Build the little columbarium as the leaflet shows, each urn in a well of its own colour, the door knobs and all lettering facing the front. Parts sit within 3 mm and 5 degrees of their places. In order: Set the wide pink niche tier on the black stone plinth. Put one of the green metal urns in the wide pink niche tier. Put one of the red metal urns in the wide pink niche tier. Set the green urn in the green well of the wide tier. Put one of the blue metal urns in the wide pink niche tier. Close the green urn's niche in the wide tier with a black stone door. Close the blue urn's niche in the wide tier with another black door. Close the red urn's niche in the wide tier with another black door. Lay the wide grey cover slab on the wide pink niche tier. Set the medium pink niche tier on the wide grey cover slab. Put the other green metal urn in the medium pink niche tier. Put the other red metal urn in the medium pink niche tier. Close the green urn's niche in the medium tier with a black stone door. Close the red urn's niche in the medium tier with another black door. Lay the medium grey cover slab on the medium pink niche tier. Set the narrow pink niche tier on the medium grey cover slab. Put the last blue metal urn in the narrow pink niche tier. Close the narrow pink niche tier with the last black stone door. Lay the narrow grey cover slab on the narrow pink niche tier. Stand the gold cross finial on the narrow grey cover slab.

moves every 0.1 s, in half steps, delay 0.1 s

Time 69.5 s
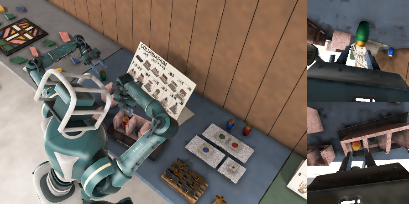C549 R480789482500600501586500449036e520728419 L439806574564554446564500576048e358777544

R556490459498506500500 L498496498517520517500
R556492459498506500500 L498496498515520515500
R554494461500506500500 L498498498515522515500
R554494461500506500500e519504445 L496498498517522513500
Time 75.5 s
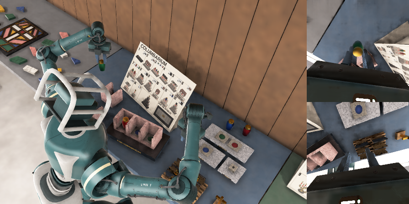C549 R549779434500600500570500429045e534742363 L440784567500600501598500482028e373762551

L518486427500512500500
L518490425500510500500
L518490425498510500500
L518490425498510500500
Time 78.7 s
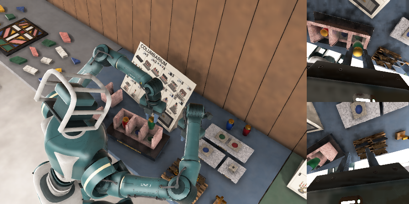C549 R549779434500600500570500429045e534742363 L510779466500600499586499450028e454728516

L500540500
L500544500
L500546500
L500546500
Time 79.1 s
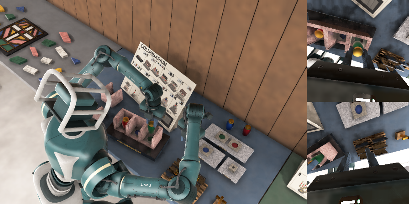C549 R549779434500600500570500429045e534742363 L510788466500600499586500450028e455730517

L500546500
L500546502
L500542502
L500530502
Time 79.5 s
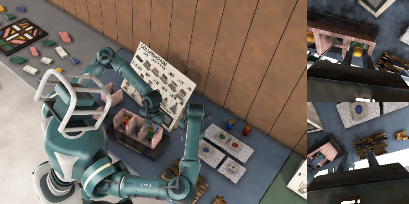C549 R549779434500600500570500429045e534742363 L510798466500600499586499450028e457734519

L500520500
hold
hold
hold
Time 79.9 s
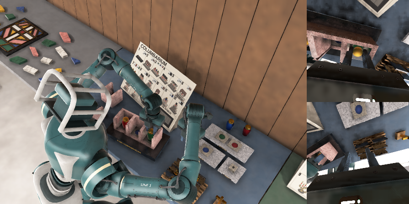C549 R549779434500600500570500429045e534742363 L510802466500600499586499450028e458736520

hold
L498500500
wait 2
L500502500
hold
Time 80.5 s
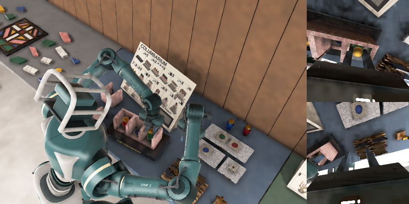C549 R549779434500600500570500429045e534742363 L509802466500600499586499450028e458736520

L500504500
L500504498
hold
L500502500
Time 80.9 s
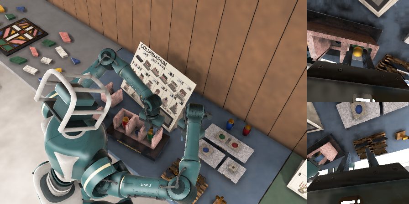C549 R549779434500600500570500429045e534742363 L509803466500600499586499450028e458736520

L500502500
L500504500
hold
L500504500
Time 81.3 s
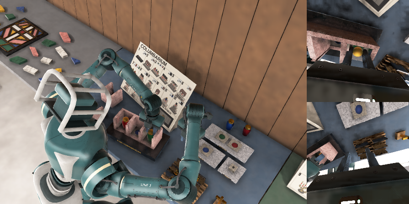C549 R549779434500600500570500429045e534742363 L509804466500600499586499450028e458736520

hold
L500502500
L500502500
L500504500
L500504500
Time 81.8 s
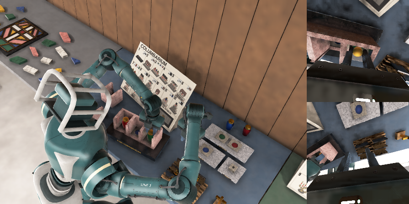C549 R549779434500600500570500429045e534742363 L509804466500600499586499450028e458737520

L500500500
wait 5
L500500500500500500515
L500500500500500500505
hold
hold
hold
hold
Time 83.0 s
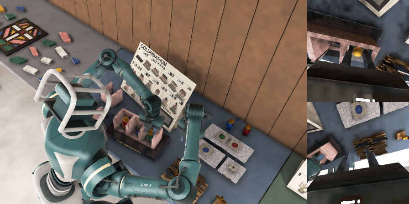C549 R549779434500600500570500429045e534742363 L509804466500600499586499450030e458737520

L500496500
L500488500
L500472500
L500444500
L498428502
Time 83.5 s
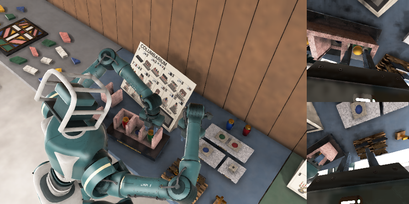C549 R549779434500600500570500429045e534742363 L509800466500600499586499450033e458736520

L493428510
L483434521502494500503
L464454536500488500500
L449474551500484502500e444480543
